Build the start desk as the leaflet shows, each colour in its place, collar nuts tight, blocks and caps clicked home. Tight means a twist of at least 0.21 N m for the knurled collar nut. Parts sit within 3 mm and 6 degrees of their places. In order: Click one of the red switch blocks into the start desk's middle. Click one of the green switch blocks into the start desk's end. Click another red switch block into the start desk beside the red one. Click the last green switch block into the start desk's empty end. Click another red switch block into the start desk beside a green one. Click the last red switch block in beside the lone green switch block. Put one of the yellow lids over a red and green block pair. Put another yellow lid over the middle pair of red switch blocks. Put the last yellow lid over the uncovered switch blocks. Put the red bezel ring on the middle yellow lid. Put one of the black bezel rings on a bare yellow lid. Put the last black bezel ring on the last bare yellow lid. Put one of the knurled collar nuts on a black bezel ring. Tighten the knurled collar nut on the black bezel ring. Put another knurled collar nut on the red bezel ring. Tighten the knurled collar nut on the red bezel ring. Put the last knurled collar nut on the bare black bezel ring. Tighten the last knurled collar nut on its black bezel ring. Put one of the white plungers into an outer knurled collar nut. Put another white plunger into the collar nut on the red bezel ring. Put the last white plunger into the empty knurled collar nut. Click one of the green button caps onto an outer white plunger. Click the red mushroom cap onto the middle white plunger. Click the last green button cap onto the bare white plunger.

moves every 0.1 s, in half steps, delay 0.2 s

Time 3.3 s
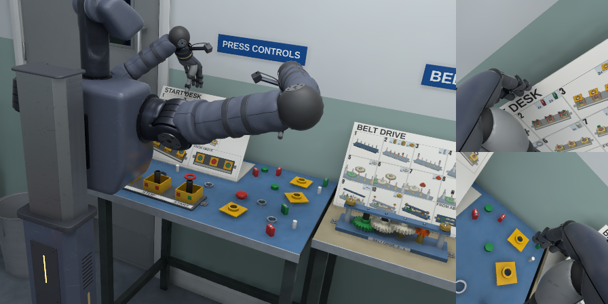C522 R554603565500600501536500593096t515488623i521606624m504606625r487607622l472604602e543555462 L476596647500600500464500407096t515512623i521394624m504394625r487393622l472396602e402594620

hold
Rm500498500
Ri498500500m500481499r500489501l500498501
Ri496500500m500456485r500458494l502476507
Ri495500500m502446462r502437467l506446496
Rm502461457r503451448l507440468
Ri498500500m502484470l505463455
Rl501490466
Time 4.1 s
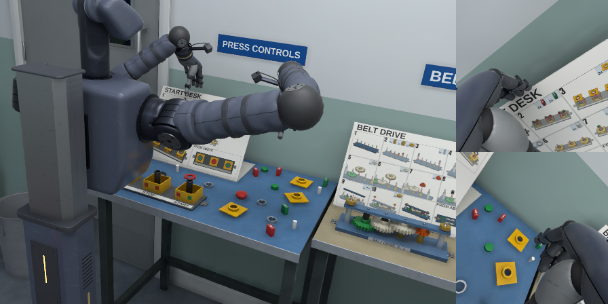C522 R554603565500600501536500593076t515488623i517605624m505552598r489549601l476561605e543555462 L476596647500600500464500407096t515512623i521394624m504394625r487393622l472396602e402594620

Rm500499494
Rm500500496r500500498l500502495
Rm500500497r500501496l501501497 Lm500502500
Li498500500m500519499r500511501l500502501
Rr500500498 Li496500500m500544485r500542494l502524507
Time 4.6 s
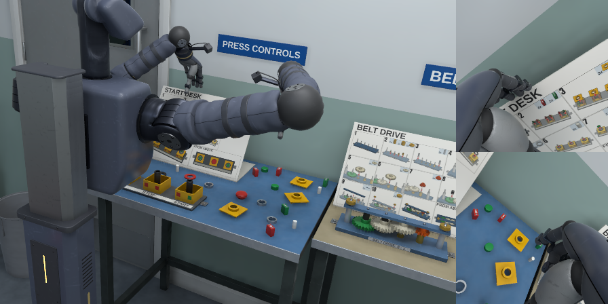C522 R554603565500600501536499593072t515488623i515606624m506544575r490540569l478539561e543555462 L476596647500600500464500407096t515512623i521394624m504394625r487393622l472396602e402594620

Rr500500499 Li495500500m502554462r502563467l506554496
Lm502539457r503549448l507560468
Li498500500m502516470l505537455
Lr501503481l501510466
Lm500501494l500500486
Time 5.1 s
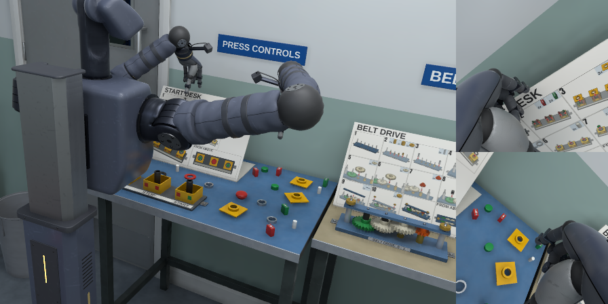C522 R554603565500600500536500593072t515488623i515606624m506544574r490540566l479539560e543555462 L476596647500600500464500407072t515512623i516396624m506455584r490460580l478459585e402594620

Rt500501500i500499500 Lt500499500i500501500m500500496r500500495l500499494
R503502504t500509502i500492502 L495504497500504500500t500491501i500509501m500500497r500499496
R508508511t500512501i500488501 L487508495500512500500t500486501i500512501e477506508
R512514520499502497500t500514501i500485501 L480514491500520500500t500485501i500515501e458508514
R515518526499504497500t500511500i500488500 L472520489500526500500t500487500i500514500e441510516
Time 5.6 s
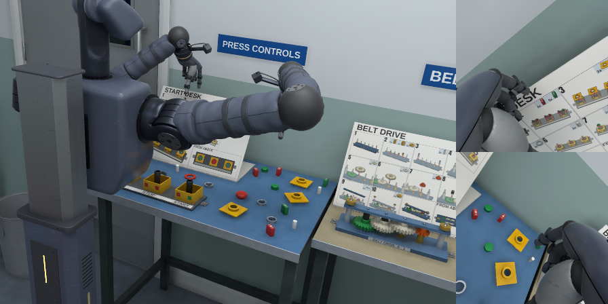C522 R555603566500600500536500593064t515493624i515600625m506544574r490540566l479539560e543556463 L476597647500600500462500408063t515506624i515401625m506456575r490460567l479461560e401595620

R520520531497504496500t500511500i500488500 L465524486500530500500t500487500i500513500e432510516
R525524534498502495500t500512500i500490500 L464524483498534499500t500493500i500505500r500500499
R529528536498502495500t500506500i500495500m500500499r500500499l500500499 L465524481498536499500t501481498i501516498m500500497r500500497l500499498
R532528537500504496500t501517498i501484498m500500497r500500497l500500498 L466522482500534500500t500499500i500503500m500501500r500500499l501500500
R534530538499506497500t500498500i500499500m500499500r499500500l500499500e519510542 L466524484500534500500t501487498i501515498m500500499r500500499l500500499e447522501
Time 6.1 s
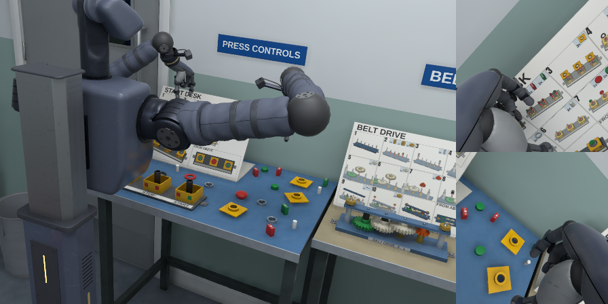C522 R560609574503600499538500593035t515512625i515580625m506544574r490540566l479539560e549561471 L467603643500600501438501422034t515487624i515420625m506456574r490460566l479461560e386598624

R532528537498504495500t500511498i500489498m500500499r500500499l500500499 L466524484498534499500t499505501i499494501m500500501r500500502l500500501
R529526538498504495500t499495501i499507501m500500502r500500501l500500501 L463526485497534501500r500500501
R530526541498504495500 L460526486499534502500m500500501
R530530541500504496500t500494501r500500501 L463526485500534500500t500503500
R531530539500504496500t500498500i500502500 L466526482498536499500
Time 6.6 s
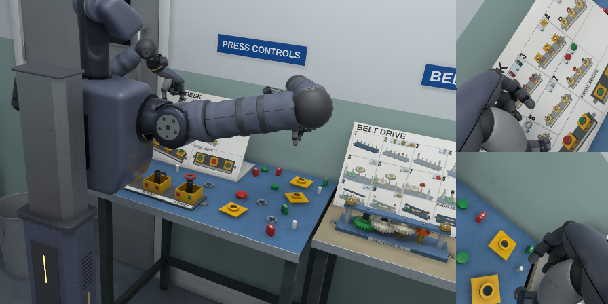C522 R570617584507600496542500591025t515519624i515574625m506543574r490540565l479539559e553561483 L457610639500600501416500446028t515483625i515423625m506457574r490460566l478461560e372605623

R530526537500504496500 L468526483498536499500
R530526537498504495500 L468528488500534500500
R531528535 L470534493500534500500
R532530533500502496500 L474540498498534499500
R535532532 L478544502497534501500
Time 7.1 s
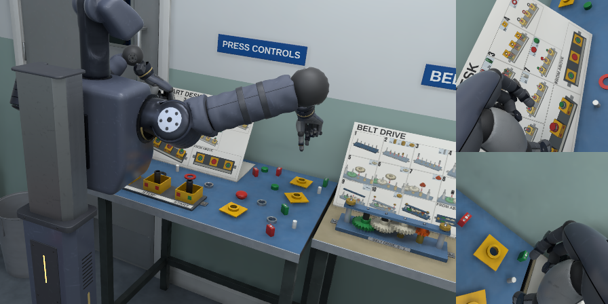C522 R578625595511599494545501589030t515516625i515578626m506543575r490540566l479539560e553553499 L448617635501600501403501477031t515485624i515421625m506457574r490460566l478461560e360612620

R536532530501502498500 L478544504499534502500
R535534528 L478544502500534500500
R534536525 L478546502500534500500
R535538523 L476546503500534500500
R533538524501500498500 L476548503500536500500
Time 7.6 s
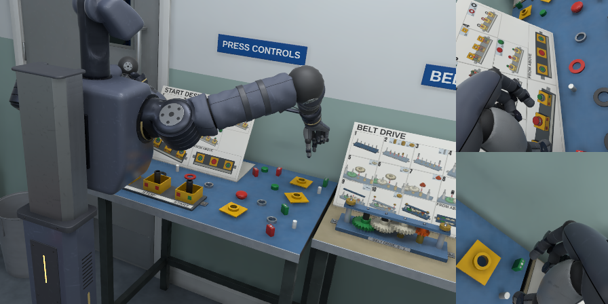C522 R588635604512599494546500589030t515516625i515578626m506543575r490540566l479539560e553555512 L442629635501600500400501509031t515485624i515421625m506457574r490460566l478461560e354618617

R533538524 L476548503500536500500
R533534524 L477548501500534500500
R532530521 L478544502500532500500
R526526519 L479542500500532500500
R520522513500500500500e495516531 L484536500500528500500
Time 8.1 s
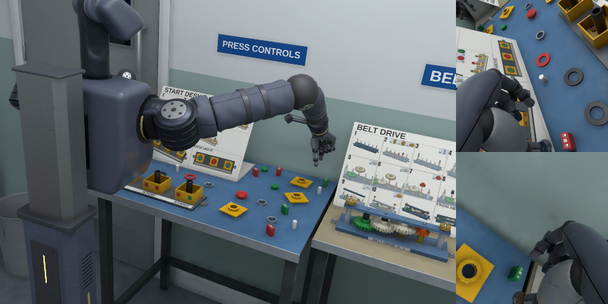C522 R597645610512599494546500589030t515516625i515578626m506543575r490540566l479539560e554562523 L435643636501600500409501541031t515485624i515421625m506457574r490460566l478461560e351622614

R518518509e487500536 L487528500499520502500
R511508508 L490516502500512500500
L496506500500506500500
hold
R501498498
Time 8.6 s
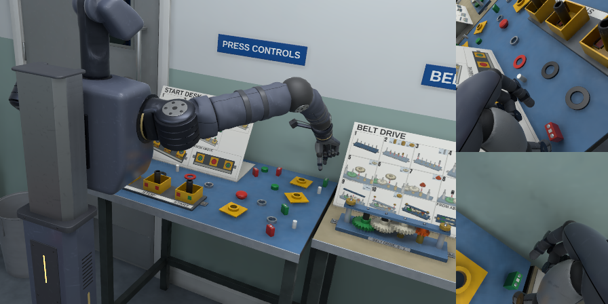C522 R602649613512599494546500589030t515516625i515578626m506543575r490540566l479539560e552566532 L432650637501600499419501559031t515485624i515421625m506457574r490460566l478461560e351624613

L500500500
hold
hold
R503500499e495492509 L502498501
R510500498 L503496504
R514498499e492494516 L502496505
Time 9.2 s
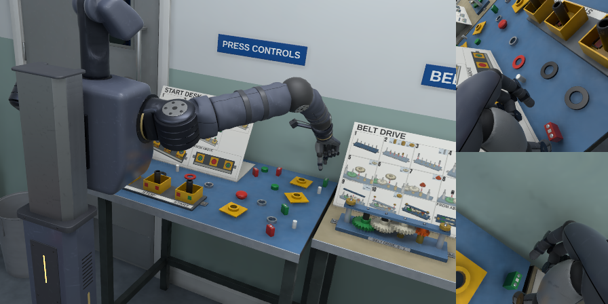C522 R602649613512599494546500589030t515516625i515578626m506543575r490540566l479539560e552566531 L432650636501600499419501559031t515485624i515421625m506457574r490460566l478461560e351624613

R520500497501502498500e489492521 L503498506
R518496500e488492523 L503496506
R516496500e488494523 L504496505502500501500
R512496499
hold
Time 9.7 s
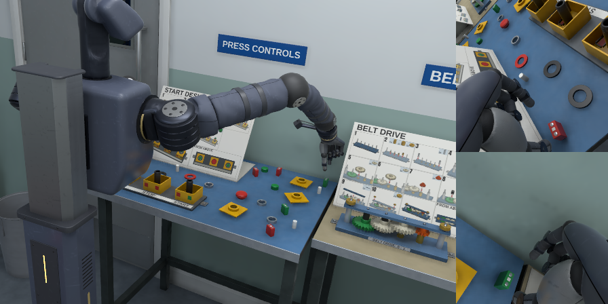C522 R606649613513599494547499588030t515516625i515578626m506543575r490540566l479539560e550564536 L433649638501600499419501559031t515485624i515421625m506457574r490460566l478461560e353623614

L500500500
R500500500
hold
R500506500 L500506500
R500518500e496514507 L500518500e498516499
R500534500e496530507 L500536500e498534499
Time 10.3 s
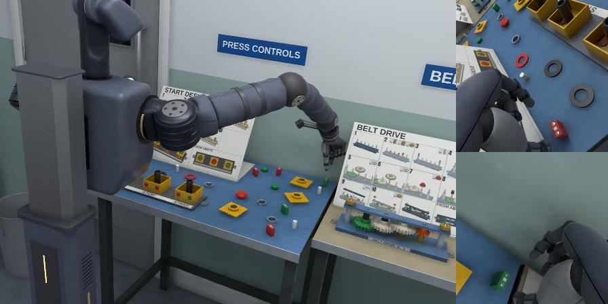C522 R607649613513599494547499588030t515516625i515578626m506543575r490540566l479539560e549564538 L433649638500600500419500559031t515485624i515421625m506457574r490460566l478461560e353623614

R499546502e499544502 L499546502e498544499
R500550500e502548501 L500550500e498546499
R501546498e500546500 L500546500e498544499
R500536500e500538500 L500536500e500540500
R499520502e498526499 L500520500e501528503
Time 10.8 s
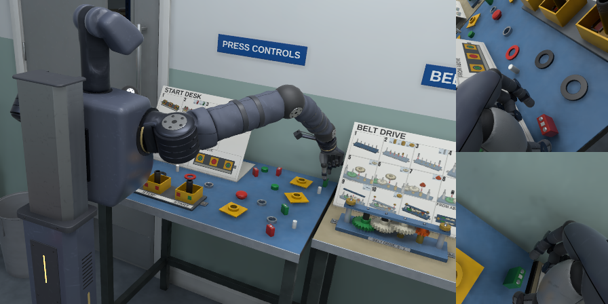C522 R607660613513599494547499588030t515516625i515578626m506543575r490540566l479539560e549573539 L433661638500600500419500559031t515485624i515421625m506457574r490460566l478461560e353632614

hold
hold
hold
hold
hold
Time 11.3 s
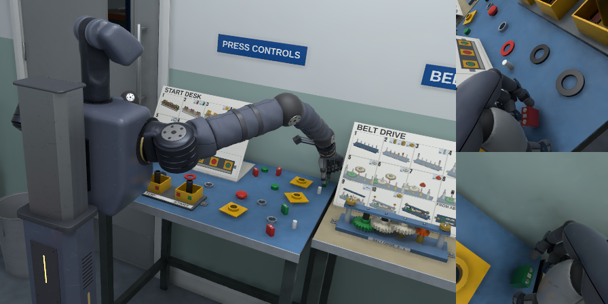C522 R607664613513599494547499588030t515516625i515578626m506543575r490540566l479539560e548579539 L433664638500600500419500559031t515485624i515421625m506457574r490460566l478461560e353638614

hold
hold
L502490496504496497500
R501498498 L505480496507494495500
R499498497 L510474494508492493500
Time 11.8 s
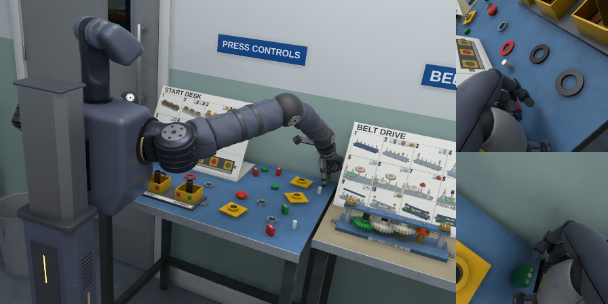C522 R607664613513599494547499588030t515516625i515578626m506543575r490540566l479539560e548579539 L433664638500600500419500558031t515485624i515421625m506457574r490460566l478461560e353638614

Re503502495 L519472494511490492500
L531478494514488491500
L541488495513486493500
L546496495511486492500
Re503502495 L546500495511488492500
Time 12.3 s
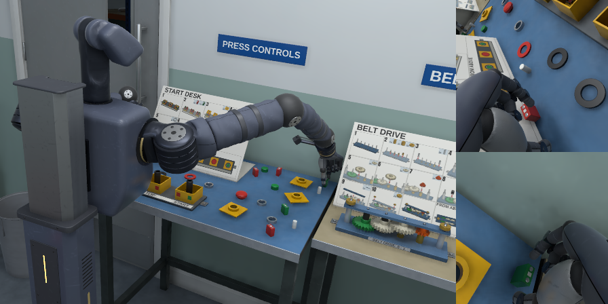C522 R607664613513599494547499588030t515516625i515578626m506543575r490540566l479539560e549579538 L439658637507599511414500550031t515485624i515421625m506457574r490460566l478461560e352638614

R499498497 L539502496509490496500
L529502497506494497500
L516500500504496497500
hold
hold
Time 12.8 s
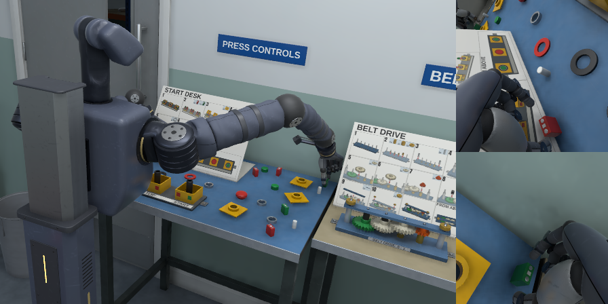C522 R607664612513599494547499588030t515516625i515578626m506543575r490540566l479539560e549579537 L449658637510598520409500542031t515485624i515421625m506457574r490460566l478461560e357640614

hold
L500506500
L499512502
L498518504501500498500
L500520504
L501522503
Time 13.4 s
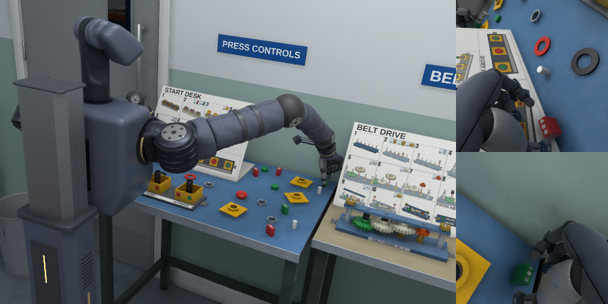C522 R607664612513599494547499588030t515516625i515578626m506543575r490540566l479539560e549579537 L450659637510598520409501542031t515485624i515421625m506457574r490460566l478461560e357640614

L501520503502502501500
L499516502
L500510500
L500506500
hold
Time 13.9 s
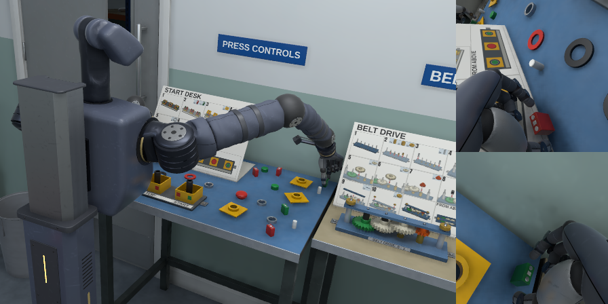C522 R607664612513599494547499588030t515516625i515578626m506543575r490540566l479539560e549579537 L450664638510597521409500542031t515485624i515421625m506457574r490460566l478461560e356642612

hold
hold
R500500500 L499498502
R500502500 L501496503
L501496503
hold
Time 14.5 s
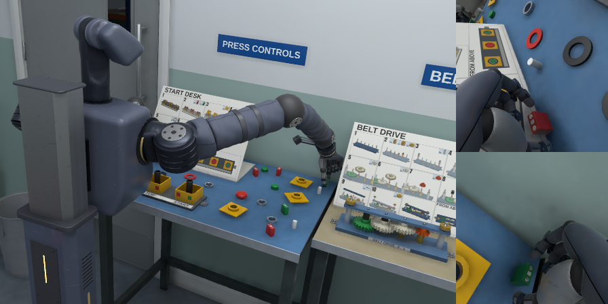C522 R607664613513599494547499588030t515516625i515578626m506543575r490540566l479539560e549579537 L450665638510597521409500542031t515485624i515421625m506457574r490460566l478461560e356643612

hold
Rt500505500i500495500 Lt500495500i500504500
Rt500506500 Lt500494500i500505500
Rt500506500i500495500 Li500505500
Rt500505500i500494500 Lt500496500i500505500
Rt500505500i500494500 Lt500496500i500505500
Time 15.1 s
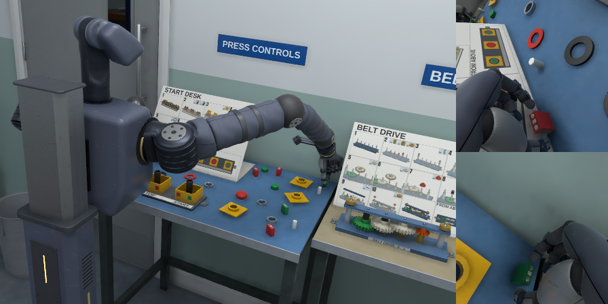C522 R607664613513599494547499588024t515520625i515574626m506543574r490540566l479539560e549579537 L450665638510597521409500542024t515480624i515425625m506457574r490460566l478461560e357642613

Rt500505500i500494500 Lt500496500i500505500
Rt500505500i500494500 Lt500496500i500505500
Rt500506500i500494500 Lt500496500i500505500
Rt500506500i500494500 Lt500495500i500506500
Rt501508498i501492498m500500499 Lt500495500i500506500
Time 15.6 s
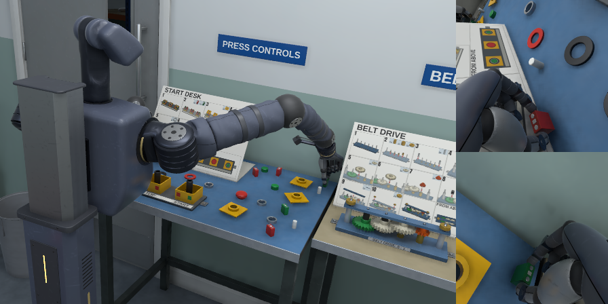C522 R607664613513599494547499588013t515527625i515566626m506543574r490540566l479539560e549579537 L450665638510597521409500542015t515475625i515432626m506457574r490460566l478461560e357642613

R500500500t502521493i503479492m500500497r500500498l500500498 Lt500499499i500502499
Rt504533485i506467484r500500497l501500497 Lt501486496i502515495m500500499r500500499l500500499
Rt504536484i507466483m500500497r500500497 Lt503473490i505527489m500500497r500500497l501500497
Rt504537483i507465482m500500497r500500497l501501497 Lt504464485i506534484
Rm500500497r500500497 Lt504465485m500500497r500500497l501499497
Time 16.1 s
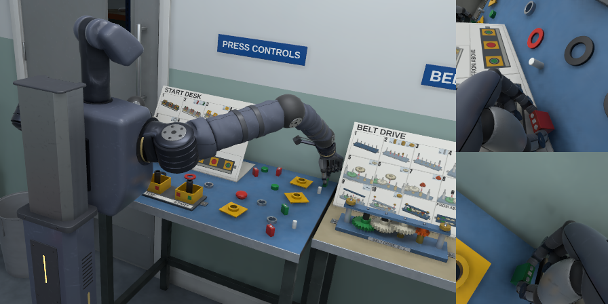C522 R607664613513599494547499588010t515529624i515563625m506544572r490540564l479539557e549579537 L450665638510597521409500542011t515472624i516436625m506456573r490460565l478461559e357642613

Rm500500497r500500497l500500498 Lt508467485i496532483m500500497r500500497
Rm500500497r500500497l500500498 Lt511466485m500500497r500500497l500500498
Lm500500497r500500497l500500498
Rm500500497r500501497l500501498
Li505532484m500500497r500499497l500499498
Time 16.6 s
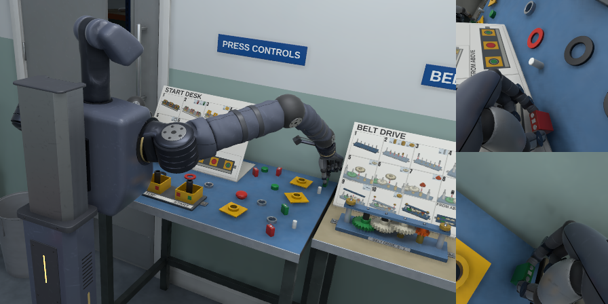C522 R607664613513599494547499588009t515530624i515564625m506544567r490540559l479540554e549580537 L450665638510597521409500542009t514471624i517437625m506456568r490460560l479460555e357642612

Rm500500497l500501498
R500498500m500501498r499501499 L498498499t504465484m500500497l500499498
R497490501 L497490496m500499498r499499499
R496480500 L497482494
R489470499r500502499l500501500e498478490 L498474492500498500500
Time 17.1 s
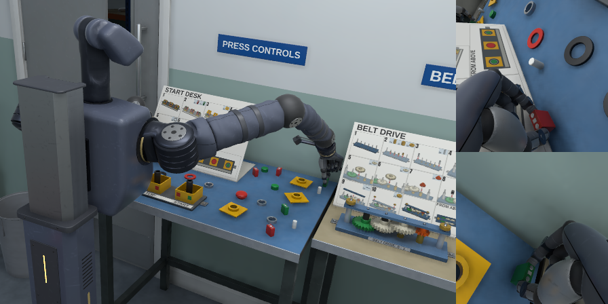C522 R607664613513599494547499588010t515530624i515564625m506545563r490541557l478541551e549579537 L450664638510597521409500542009t518471624i516437625m506456564r491459557l478459552e356642613

R483462498 L498464487500496500500t502466484m500499499r500499499
R472460494 L492456480500490500500
R459460487498500499500e490446476 L490450472498482499500
R442460476 L487448464498474499500
R427466466e479430464 L488452459500470500500
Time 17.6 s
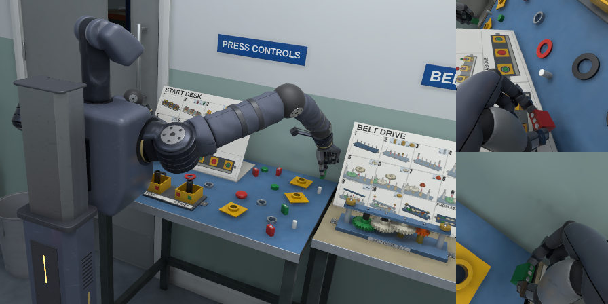C522 R602655612513599494547499588010t515530624i515564625m506545563r490543556l478542551e548571534 L448655634509597521407501537010t518471624i516437625m506455563r490458556l478459551e355640614

R422474454e476434456 L489462458500468500500
R424482446e472438458 L492470460499468502500
R427490441e472442458 L494480460499468502500
R427494436499500502500e485460442 L497488460499466502500t501466485
R428496435e509488414 L497492460500466500500
